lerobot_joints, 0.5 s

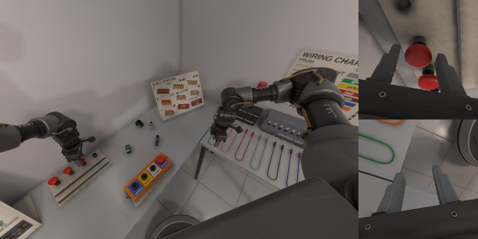R joints 94 49 -116 114 -68 -7 83, 451 -338 871, 1 0 -100, -94 34 0, 40. L joints 88 28 -128 63 -62 6 -135, 599 413 806, -2 21 -98, -99 -11 -1, 52. Torso joints 754. Base. Camera 129 -24 1452, 67 -21 -71, -29 -96 0
{"right_j1.pos": 94.2, "right_j2.pos": 48.6, "right_j3.pos": -115.6, "right_j4.pos": 113.9, "right_j5.pos": -68.0, "right_j6.pos": -6.6, "right_j7.pos": 83.2, "right_grip.pos": 37, "left_j1.pos": 88.1, "left_j2.pos": 28.4, "left_j3.pos": -127.9, "left_j4.pos": 63.4, "left_j5.pos": -62.3, "left_j6.pos": 5.9, "left_j7.pos": -134.9, "left_grip.pos": 47, "t1.pos": 754.3, "forward.pos": 0.0, "left.pos": 0.0, "turn_left.pos": 0.0}

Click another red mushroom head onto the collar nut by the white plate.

{"right_j1.pos": 94.2, "right_j2.pos": 48.6, "right_j3.pos": -115.6, "right_j4.pos": 113.9, "right_j5.pos": -68.0, "right_j6.pos": -6.6, "right_j7.pos": 83.2, "right_grip.pos": 37, "left_j1.pos": 86.9, "left_j2.pos": 28.0, "left_j3.pos": -128.2, "left_j4.pos": 62.1, "left_j5.pos": -61.3, "left_j6.pos": 5.9, "left_j7.pos": -135.4, "left_grip.pos": 11, "t1.pos": 754.4, "forward.pos": 0.0, "left.pos": 0.0, "turn_left.pos": 0.0}
